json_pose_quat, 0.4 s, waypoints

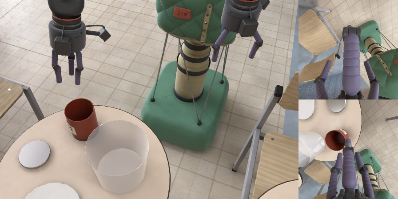R 680 -205 901, 25 -4 -97, -14 -99 1, 40. L 466 165 937, 0 0 -100, 0 -100 0, 102. Camera 1075 174 1436, -58 -23 -78, -37 93 1
{"right": {"position": [0.680, -0.205, 0.901], "rotation": [0.012, 0.989, -0.069, 0.129], "gripper": 0.040}, "left": {"position": [0.466, 0.165, 0.937], "rotation": [0.000, -1.000, 0.000, 0.001], "gripper": 0.102}}

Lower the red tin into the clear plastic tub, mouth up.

{"right": {"position": [0.702, -0.199, 0.871], "rotation": [0.014, 0.983, -0.086, 0.163]}}
